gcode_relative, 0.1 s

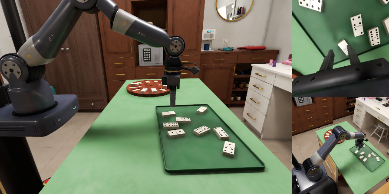R 638 44 64, 0 1 -100, -8 -100 -1, 37. Base. Camera 583 -564 316, -9 93 -35, 100 8 -4

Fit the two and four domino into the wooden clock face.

G91 G1 X9.0 Y-16.6 Z-4.8 A-0.1 B-0.1 C0.4 S37.2
